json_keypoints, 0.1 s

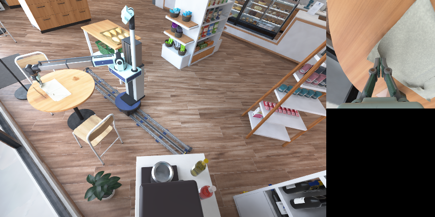R 856 -553 43, 0 0 -100, -72 69 0, 1. Base. Camera 1005 1376 1411, -53 -33 -78, -64 76 11
{"arm": {"points": [856.8, -552.8, 163.4, 864.2, -560.0, 43.4, 848.7, -545.2, 43.5]}, "base": [0.0, 0.0, 0.000]}

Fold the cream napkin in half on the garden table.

{"arm": {"points": [860.5, -554.2, 141.4, 867.8, -561.3, 21.4, 853.4, -547.4, 21.4]}}
